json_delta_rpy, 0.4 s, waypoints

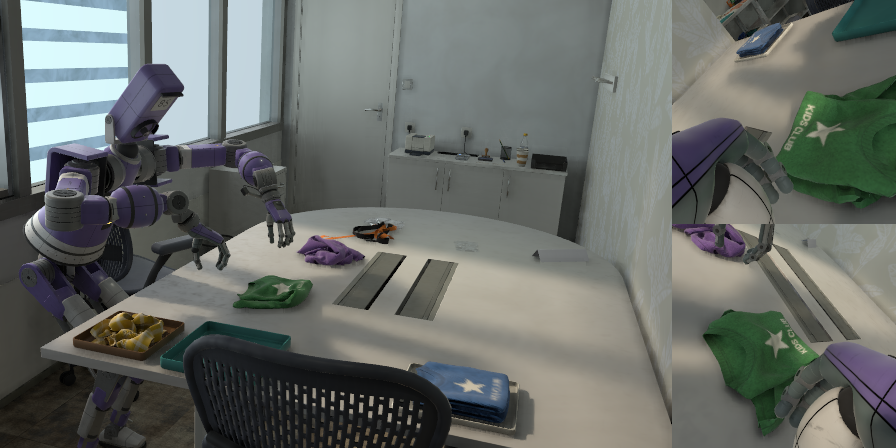R 487 -155 136, 1 0 -100, 78 63 1, 39, tips 15 20 124, 21 74 125, 4 74 125, -12 74 122. L 569 166 133, 1 0 -100, -83 56 -1, 39, tips 15 -20 124, 21 -74 125, 4 -74 125, -13 -74 121. Base. Camera 1371 -1860 782, -27 93 -26, 95 30 6

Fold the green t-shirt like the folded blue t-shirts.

{"right": {"position": {"x": -25.3, "y": -10.1, "z": -0.8}, "rotation": {"roll": -0.1, "pitch": 0.5, "yaw": 1.0}, "thumb": {"thumb_x": 0.1, "thumb_y": 0.1, "thumb_z": 0.0}, "index": {"index_x": 0.2, "index_y": 0.5, "index_z": -0.2}, "middle": {"middle_x": 0.0, "middle_y": 0.3, "middle_z": 0.0}, "ring": {"ring_x": -0.5, "ring_y": 0.5, "ring_z": -0.6}}, "left": {"position": {"x": -15.7, "y": 6.2, "z": 0.7}, "rotation": {"roll": 0.3, "pitch": 0.4, "yaw": -0.5}, "thumb": {"thumb_x": 0.0, "thumb_y": 0.4, "thumb_z": 0.1}, "middle": {"middle_x": 0.0, "middle_y": -0.2, "middle_z": 0.1}, "ring": {"ring_x": -0.3, "ring_y": 0.0, "ring_z": -0.3}}, "base": {"forward": -0.2, "left": 0.0, "turn_left": 0.0}}
